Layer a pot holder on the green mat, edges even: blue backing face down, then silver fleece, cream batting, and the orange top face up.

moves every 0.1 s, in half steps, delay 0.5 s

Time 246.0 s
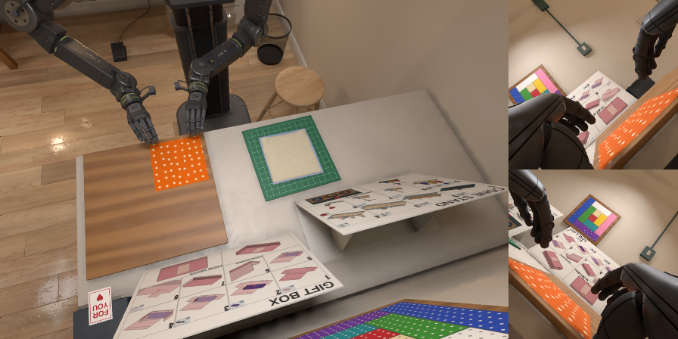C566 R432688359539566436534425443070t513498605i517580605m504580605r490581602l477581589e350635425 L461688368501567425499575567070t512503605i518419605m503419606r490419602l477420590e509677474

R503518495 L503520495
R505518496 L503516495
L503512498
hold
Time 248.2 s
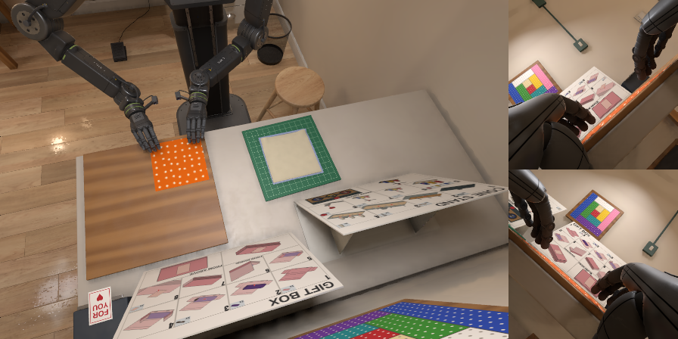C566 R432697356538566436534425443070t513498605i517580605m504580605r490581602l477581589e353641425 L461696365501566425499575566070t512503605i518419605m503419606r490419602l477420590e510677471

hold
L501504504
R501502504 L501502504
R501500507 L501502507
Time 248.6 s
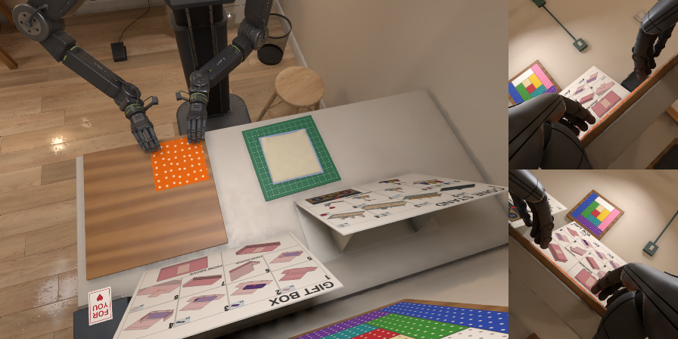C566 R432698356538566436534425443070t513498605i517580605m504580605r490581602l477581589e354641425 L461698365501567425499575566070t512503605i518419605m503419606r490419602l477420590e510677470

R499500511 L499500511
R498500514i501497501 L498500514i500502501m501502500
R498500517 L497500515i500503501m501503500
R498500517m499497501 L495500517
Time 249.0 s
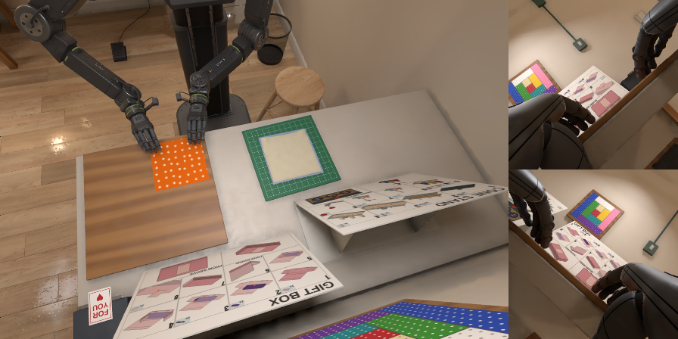C566 R431699357538566435534425443072t513498605i517582605m504582605r490581602l477581589e354642425 L461699365501566425499575566071t512503605i518419605m503418605r490419602l477420590e510677470

R497500518i500496501 L495500517m500503500
R497500518i500496500m499497500 L495500519i500504500m500503500
R498500520i500496500m500496500 L495500519
R497500518i500496500 L495500519i500504500m500503500
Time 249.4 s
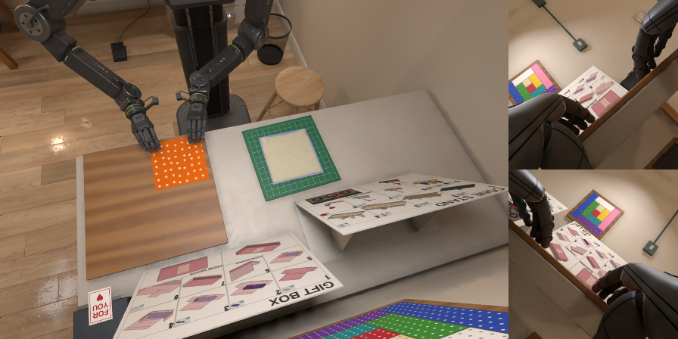C566 R431699358538566435534425443072t513498605i518583605m504582605r490581602l477581589e354642425 L461699367501566425499575566072t512503605i518418605m503418605r490419602l477420590e510677471

R497500518i500496500 L497500518m500503500
R495502517 L498500517
R497502515i500496501m500497500 L498500517
R498502514 L498500514
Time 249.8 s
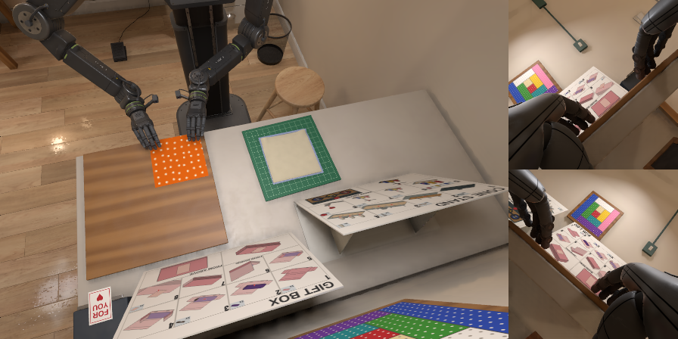C566 R431699360538566435534425443072t513498605i518582605m503582606r490581602l477581589e353641426 L460699369501566425499575566072t512503605i518418605m504418605r490419602l477420590e510677473

Lm499503500
Li500503501
R500502503m500496500
hold
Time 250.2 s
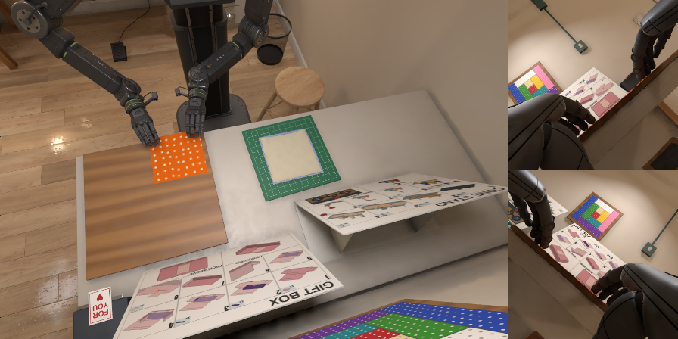C566 R430699362538566435534425443071t513498605i518581605m503581605r490581602l477581589e352640427 L459699371501566425499575566071t512503605i518419605m504419605r490419602l477420590e510677474

Ri500495501 L501502502
hold
R500500503 Lm500502501
R500496503i500494501 L500496500i500504501
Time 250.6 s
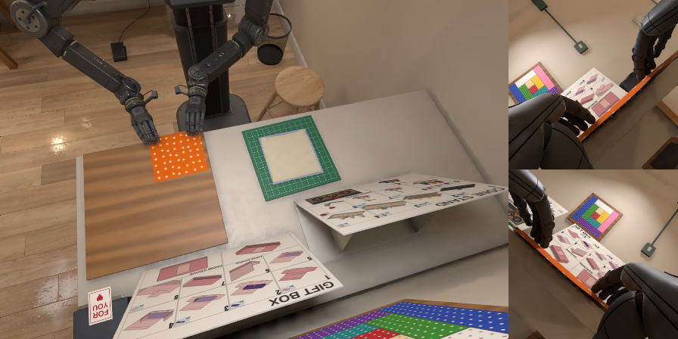C566 R430699364538566435533425443071t513498605i518581605m503581605r490581602l477581589e352640427 L459698373501566425499575566070t512503605i518419605m503420605r490419602l477420590e510677476

R501492502 L502492499
R500488500 L502486499
R500484500 L502484499m501501500
R501482502m500500499 L502482499i500500499m500499500
R501482502i500502500m500502500 L502482499i500497499m500498499
Ri500504499m500503500
Ri500504499 L501492502
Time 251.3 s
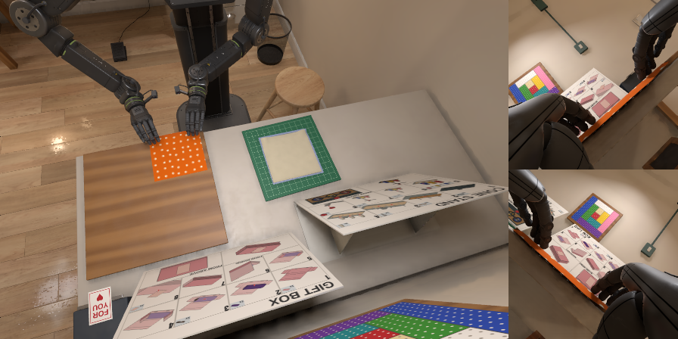C566 R429698364538566435534425443069t513498605i518580606m503580605r490581602l477581589e352639427 L459698373501566425499575566069t512503605i518420606m503421606r490419602l477420590e510677476

hold
hold
hold
R504494499t500502500i500497500m500497500r500498500l500498501 L503494498t500498500i500503500m500503500r500502500l500503501
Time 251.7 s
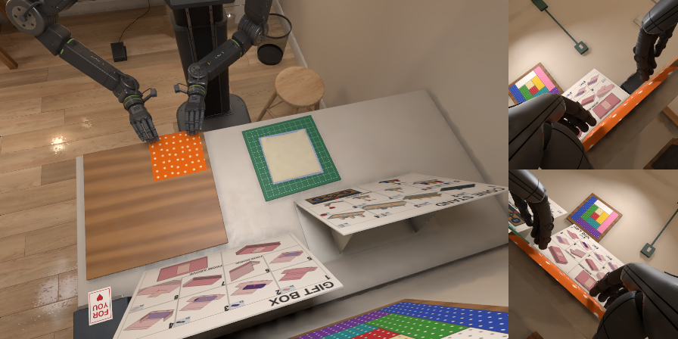C566 R429696364538566436534425443067t513498605i518576606m503578605r490581602l477581589e351638427 L459696373501566425499575566069t512503605i518422606m503421606r490419602l477420590e510677476

R508490494t500508500i500491500m500491500r500492500l500493502 L505490493t500493500i500508500m500509500r500508500l500508502
R511488488t500511500i500488500m500488500r500489500l500489502 L508488488t500489500i500512500m500512500r500511500l500512502
R513488484t500511500i500488500m500488500r500489500l500490501 L509488485t500490500i500512500m500512500r500511500l499511500
R512490483t500510500i500489500m500488500r500488500l500493500 L510490484t500490500i500512500m500512500r500511500
R512490483t500510500i500495500m500495500r500495500l500494500 L510492484t500490500i500505500m500505500r500507500l500500499
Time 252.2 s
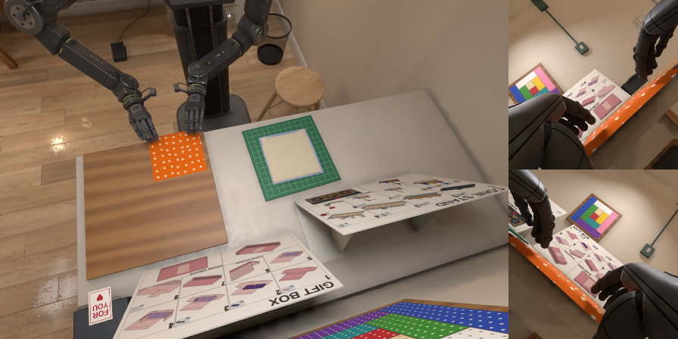C566 R429695364538566436534425443070t513498605i518580605m503580605r490581602l477581589e350637427 L459695373501566425499575566070t512503605i518420605m503420605r490419602l477420590e510677476

Rt500503500i500496500m500496500r500495500l500494500 L508494488t500492500i500504500m500504500r500505500l500502500
Rt500503500m500498500r500497500 Lt500498499i500503499m500501500r500504500l500502500
Rm500499500 Lt500499500i500502500m500502500l500502500
Rt500507499i500496500m500498500 Lt500497499i500501500m500501500
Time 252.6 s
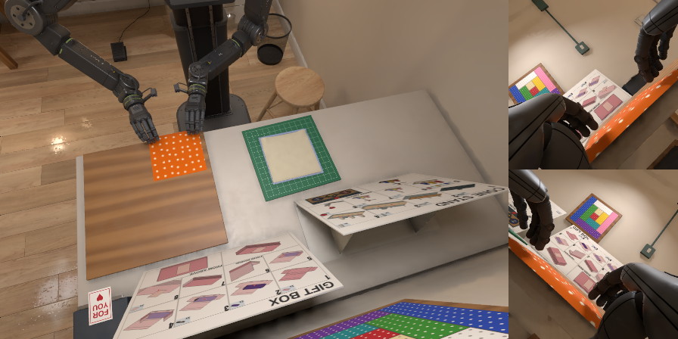C566 R430694363538566436534425443052t513506605i518570605m503570605r490572602l477572592e351637426 L460694371501566425499575566052t513494605i518430605m503430605r490428602l478431593e510677476

Rt500502500i500499500m500499500 Lt501492499i500503500m500501500
Lt500499500i500501500
Li500499500
Ri500501500
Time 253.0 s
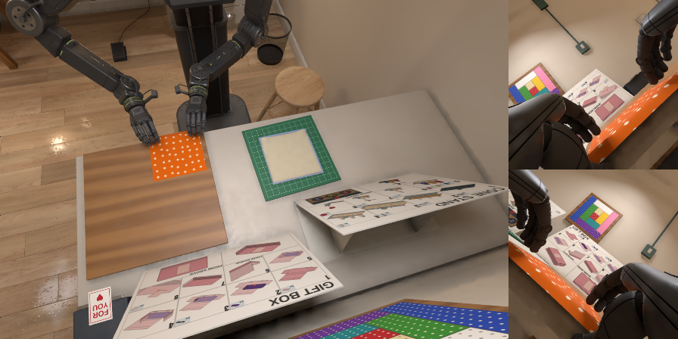C566 R432693360538566436534425443034t513515605i518562605m503562605r490562603l477563591e351638426 L461693368501566425499575566032t513484605i518439605m503438605r490437602l477437592e510677474

hold
hold
R501494504t500505500i500496500m500496500r500495500l500495500 L501494504t500496500i500504500m500503500r500504500l500504500
R501490507t500506500i500495500m500495500r500494500l500494500 L499492508t500495500m500504500r500506500l500505500
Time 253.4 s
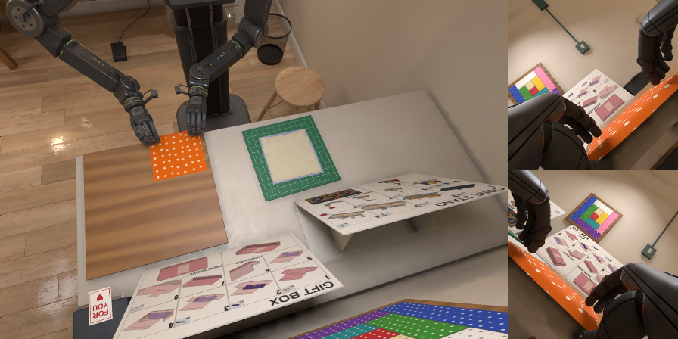C566 R432693360538566436534425443030t513518605i518560605m503560605r490561603l477563591e351638426 L461693368501566425499575566028t513481604i518441605m503439605r490439602l477437592e510677474

R499486508t500506500i500495500m500495500r500494500 L499488511i500505500m500504500r500506500l500505500
R499486508t500505500i500495500m500495500r500494500l500495500 L499488511t500496500i500505500m500504500r500506500l500505500
R499488508t500505500i500495500m500495500r500494500l500495500 Lt500496500i500505500m500504500r500506500l500505500
Rt500505500i500495500m500495500r500494500l500495500 Lt500496500i500505500m500504500r500506500l500505500
Rt500506500i500494500m500495500r500494500l500495500 L502498503t500496500i500505500m500504500r500506500l500505500
Rt500506500i500494500m500495500r500494499l500495500 Lt500496500i500505500m500504500r500506500l500505500
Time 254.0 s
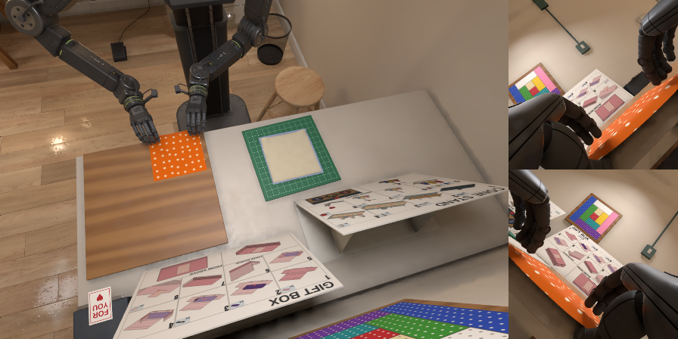C566 R432692360538566436534425443022t513522605i518557605m503556605r490556603l477558591e351638426 L461692369501567425499575567023t513478604i518443605m503442605r490443602l477441592e510677474

Rt500506500i500494500m500495500r500494499l500495500 Lt500496500i500505500m500505500r500506500l500505500
Rt500506500i500494500m500495500r500494500l501495500 Lt500496500i500505500m500505500r500506499l500505500
Rt500506500i500494499m500495500l501495500 Lt500496500i500505500m500505500r500506499l500505500
Rt500507499i500493498m500494500r500495500l500495500 Lt500495500i500506499m500505500r500505500l500506500
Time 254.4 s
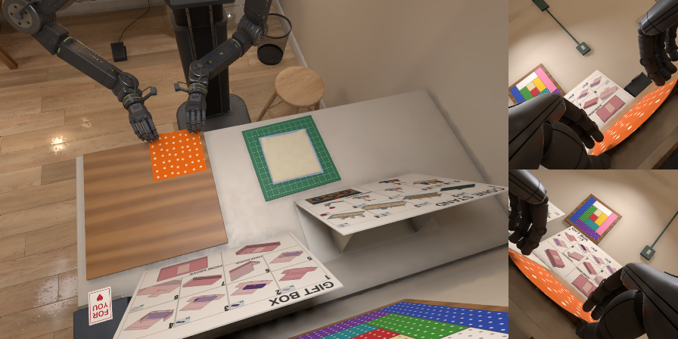C566 R431691361538566436534425443010t513528605i518551606m503550605r490549603l476552592e350636426 L461691370501566425499575566013t513474604i518449605m503447605r490451603l477447592e509677476

Rm500494500l500495500 Lt500495500i500506499m500505500r500503500l500506500
Rt500509497m500496498 Lt500495500i500506498m500505500
Rt501515495i499491497m501496497 Lt500493499m500505500
Rt502521493i498489496m501495497 Lt500492499m500504500
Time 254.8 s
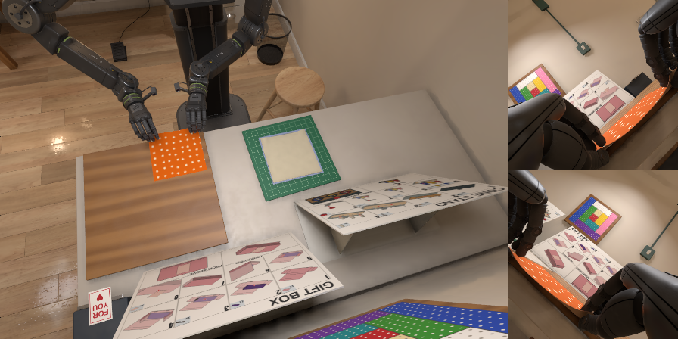C566 R431691361538566436534425443000t513534605i518545606m503545606r490542602l477546592e350636426 L461691370501566425499575566003t513469605i518455606m503453605r490458602l477453592e509677476

Rm501494497 Lt500491497i499504499m500502499
Lt501486495i499507497m500503498
Lt502480493i498511496m501506497
hold
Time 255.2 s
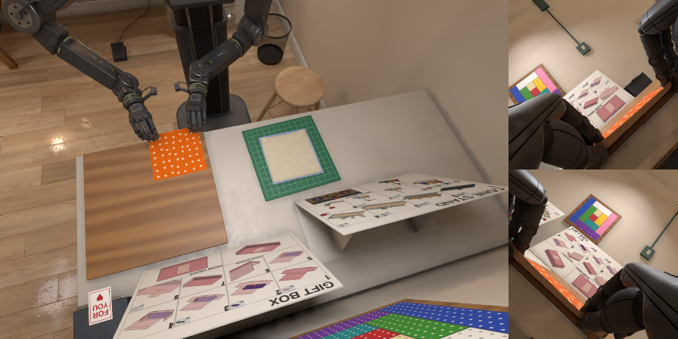C566 R431691361538566436534425443000t512534606i518543606m503542606r490538602l477540592e350636426 L461691370501566425499575566000t513467606i518457606m503459606r490462602l476460592e509677476

Lt501482494
Li499512495
R501498502501500502500 L501498502
R501494502 L501494502
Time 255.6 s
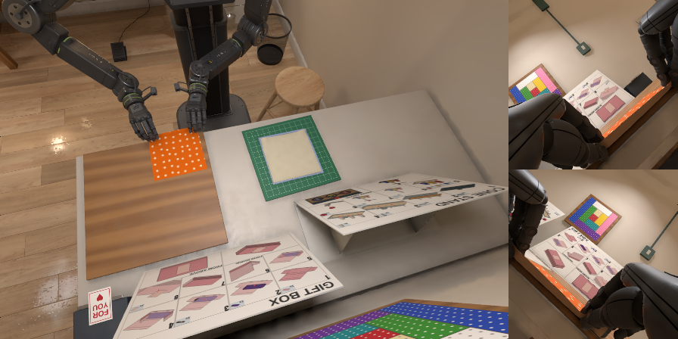C566 R432691361538566436534425443000t511536605i517543606m503543607r490538602l477540592e350636426 L461691370501566425499575566000t513465605i519457606m503459606r490462602l476460592e509677476

R502488499 L501490502502500499500
R502482499 L501484502
R502476496503500500500 L503478500503500500500
R502474496504500502500 L503472498504502502500
R502470493505500503500 L503468495506500501500e497500493
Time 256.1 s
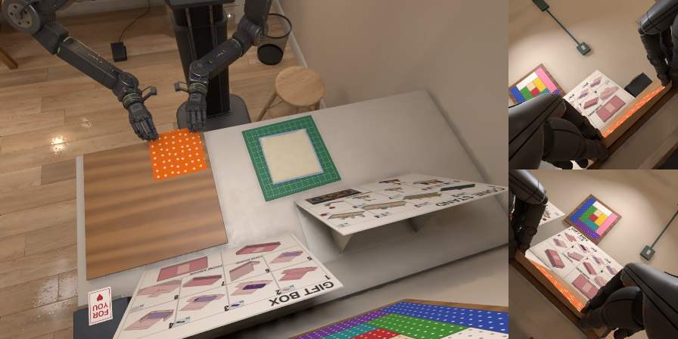C566 R431691361538566436534425443000t511536605i517543606m503543607r490538602l477540592e350636426 L461691370501566425499575566000t513464606i519456606m504460606r490462602l476460592e509677476

R505464491507500505500 L505462491508500501500e507500479
R507460487507498505500 L504460486510500500500e511500468
R506458482509500505500 L506458482510500500500e513500462
R506458482509500505500 L508458481510500500500e513500456
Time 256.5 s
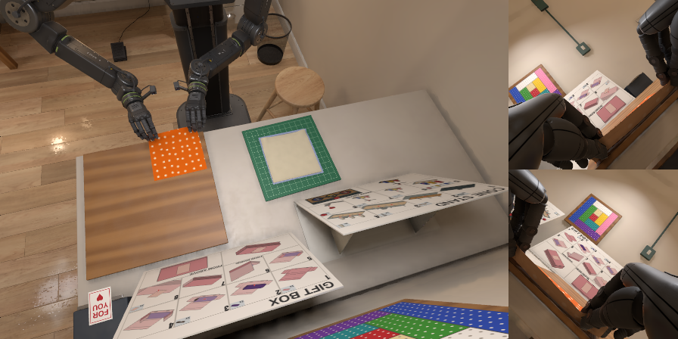C566 R431689361538567436534426442000t511536605i517543606m503543607r490538602l477540592e349635425 L461689370501567426499574567000t513464606i519456606m504460606r490462602l476460592e509677476

R506460482507500505500 L508462481508500501500e515500455
R504468486505500503500 L507468487
R504480492
hold
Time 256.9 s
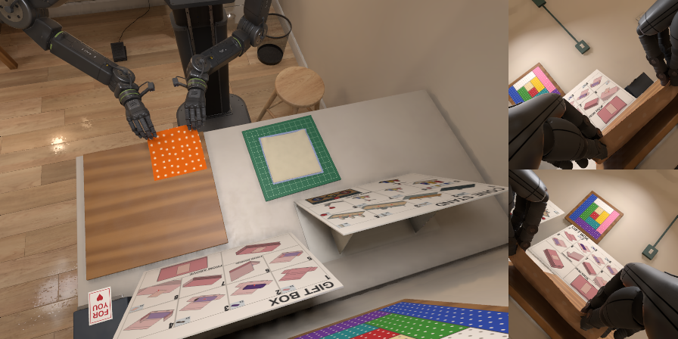C566 R432685360537570438535428440000t511536605i517543606m503543607r490538602l477540592e348631424 L461684369501570428499572569000t513464606i519456606m504460606r490462602l476460592e509677474

L501496502502500499500
L501498502
hold
R501498502
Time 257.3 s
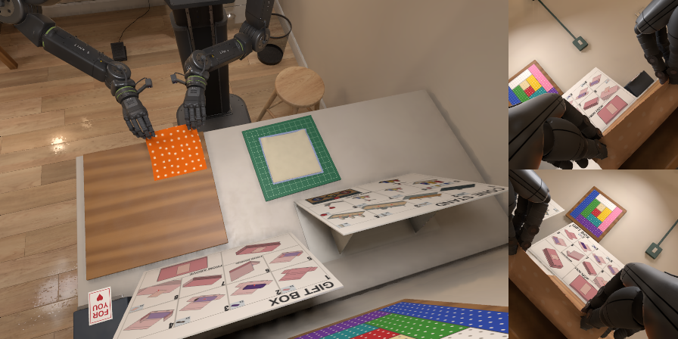C566 R433678356535574442537432437000t511536605i517543606m503543607r490538602l477540592e347626421 L462678365501573432499568573000t513464606i519456606m504460606r490462602l476460592e511677467

hold
hold
hold
hold
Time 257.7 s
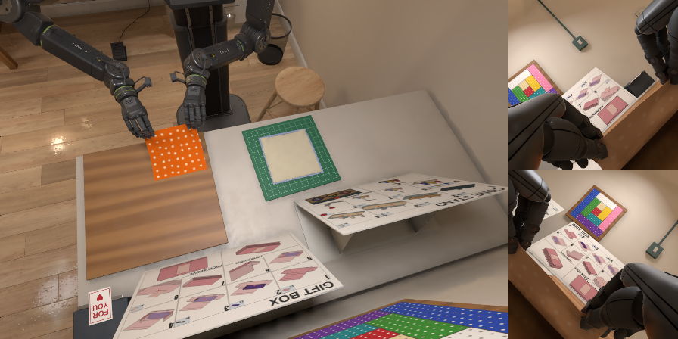C566 R433677356535574442538433436000t511535605i517543606m503543607r490538602l477540592e347626421 L462677365501574433499567574000t513464606i519456606m504460606r490462602l476460592e511677466

hold
hold
hold
hold
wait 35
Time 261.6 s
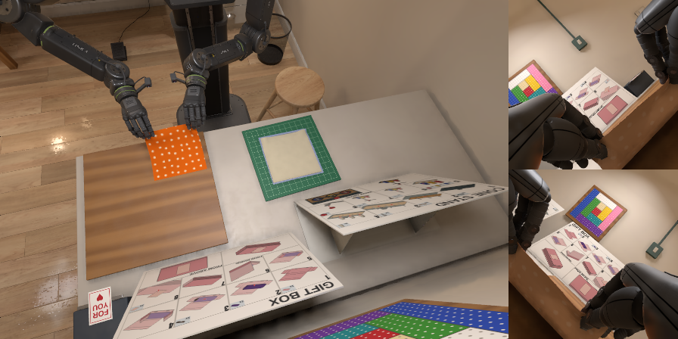C566 R433677356535574442538433436000t511535605i517543606m503543607r490538602l477540592e347626421 L462677365501574433499567574000t513464606i519456606m504460606r490462602l476460592e511677466

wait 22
R501496502 L501498502
R502490499 L503492498
R502482496501500502500 L503484495
R504476492 L504476489503500500500e506496475
R504472489502500503500 L504472486
R504468486 L505468483504500502500e513494459
R505466483504500502500 L505466483504500502500
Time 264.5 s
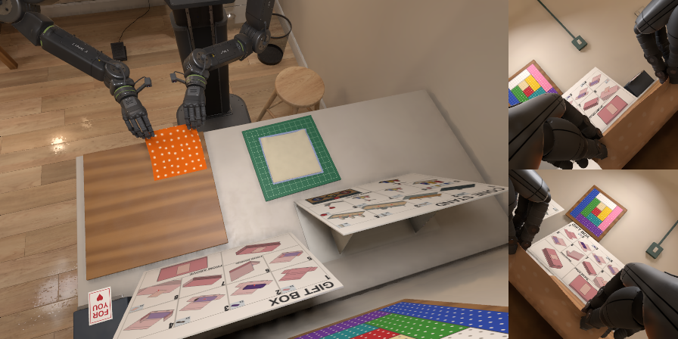C566 R433677356535574442538433436000t512535605i517543606m503543606r490538602l477540592e347626421 L462677365501574433499567574000t513464606i519456606m504460606r490462602l476460592e511677466

R506466482504500502500 L506464482e512492454
R507464479504500502500 L506462482504500499500e516490449
R508464478504500502500 L508462478504500499500e521488443
R510462477504498502500 L510462477504500499500
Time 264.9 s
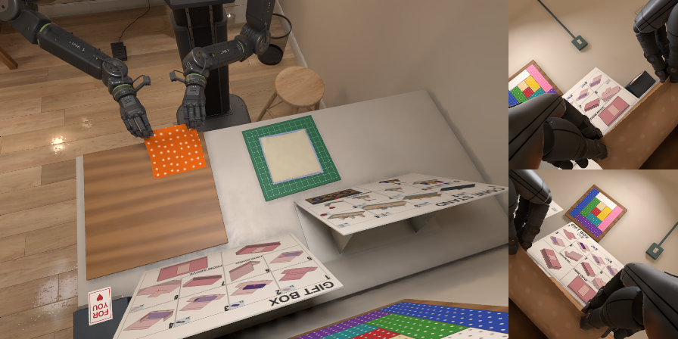C566 R433674354534575443538434435000t512535605i517543606m503543606r490538602l477540592e347624420 L463674363501575434499566575000t513464606i519456606m504460606r490462602l476460592e512677463

R511460476504498502500 L511462476506500501500e511486450
R512460473502500503500 L511460476506500501500e513482446
R513458472502500503500 L512458473506502501500e520478438
R515458470504500505500 L515456470506502501500
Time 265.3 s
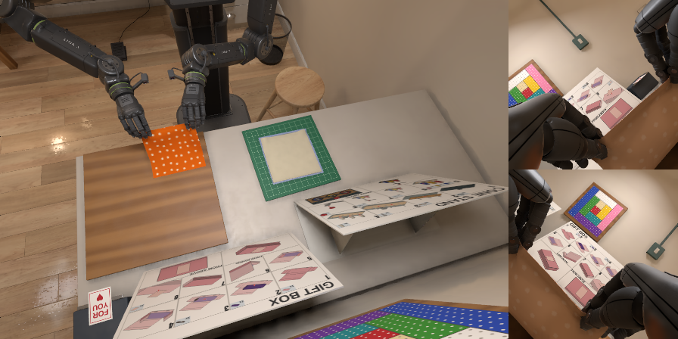C566 R434668351533577445539436434000t512535605i517543606m503543606r490538602l477540592e347621418 L463668360501576436499564576000t513464606i519456606m504460606r490462602l476460592e514676457

R516454469505500503500 L517454466506500501500e518472437
R518454468505500503500 L518454465506500501500
R519452467505500503500 L520456464506500501500e520466438
R521454465 L520458464506500501500
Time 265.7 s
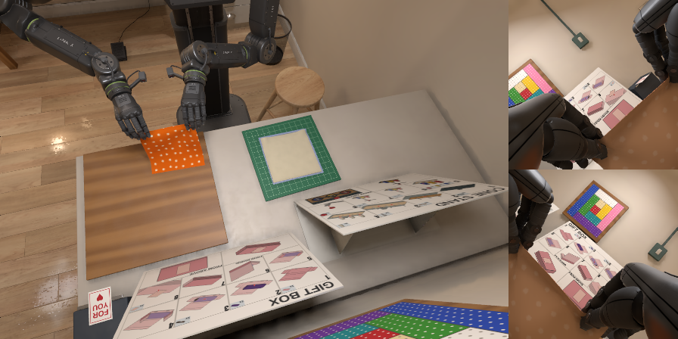C566 R435663347532578447540438433000t512535605i517543606m503543606r490538602l477540592e347620416 L465663355501578438499562578000t513464606i519456606m504460606r490462602l476460592e516674449

R523456464504500502500 L523460464506500501500
R524460463504500502500 L524464463504500499500
R527468463504500502500 L527470463504500499500
R533474464502500503500 L531476465504500499500
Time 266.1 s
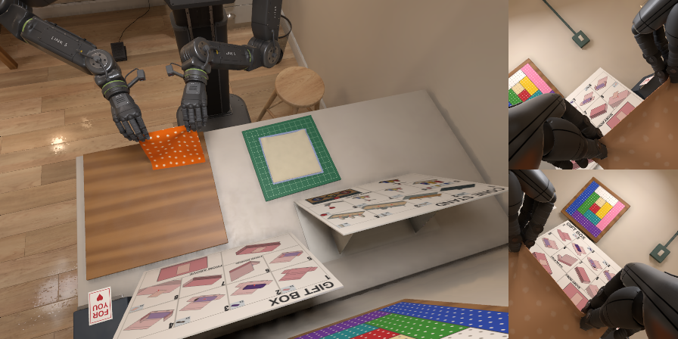C566 R437656341531580449541441431000t512535605i517543606m503543606r490538602l477540592e348619413 L467656350501580440499560580000t513464606i519456606m504460606r490462602l476460592e519670439

R543480468502500503500 L540478470
R553484473502500503500 L551482474503500500500e532482482
R565486479 L565484479503500500500
R577486484501500502500 L576488486503500500500
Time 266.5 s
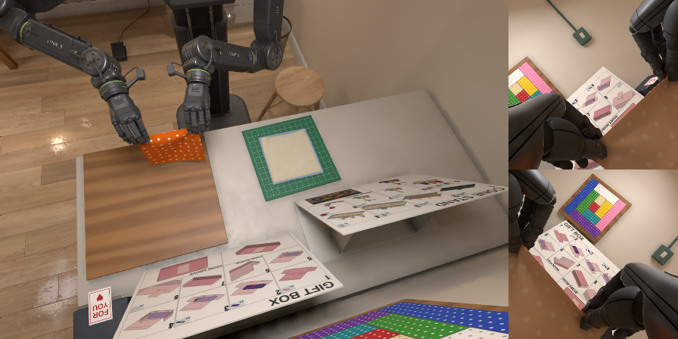C566 R441650335530582451542443429000t512535605i517543606m503543606r490538602l477540592e351620409 L470650344501582443499557582000t513464606i519456606m504460606r490462602l476460592e520665431

R587488490501500502500 L588488491
R596488495e579536442 L596490495
R600488500 L600490497e576488509
R602488503500500500500 L603490497503500500500
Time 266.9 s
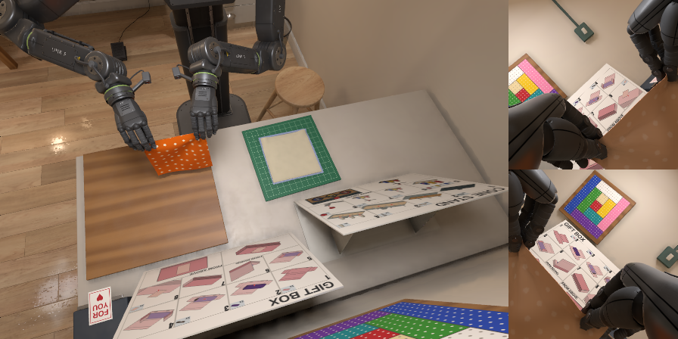C566 R447647330528583453543445428000t512535605i517543606m503543606r490538602l477540592e356624402 L476647338501583445499555583000t513464606i519456606m504460606r490462602l476460592e523662428

R602490503 L602492500e582480514
R603490504 L604492502
R599492503500500500500 L601494504
R597494502 L598496504
